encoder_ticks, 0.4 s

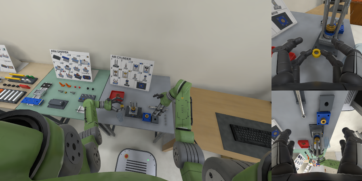R joints -1 -26 74 62 153 137 -43, 457 -88 179, 0 41 -91, -100 0 0, 126, tips 18 -74 147, 18 74 147, -18 74 147, -18 -74 147. L joints 33 -2 29 47 108 -121 21, 479 184 67, 29 -89 -35, -95 -31 0, 72, tips 18 44 147, 18 -44 147, -18 -19 147, -18 18 147. Torso joints 809. Base. Camera 105 11 826, 58 8 -81, 14 -99 0
2037,1751,2894,2749,3794,3611,1564,126,18,-74,147,18,74,147,-18,74,147,-18,-74,147,2422,2024,2381,2579,3272,676,2282,72,18,44,147,18,-44,147,-18,-19,147,-18,18,147,809,0,0,2048

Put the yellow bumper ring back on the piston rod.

2037,1752,2894,2749,3794,3610,1564,126,18,-74,147,18,74,147,-18,74,146,-18,-74,146,2410,1950,2499,2642,3342,583,2431,72,18,44,147,18,-45,147,-18,-2,141,-18,3,142,809,0,0,2048
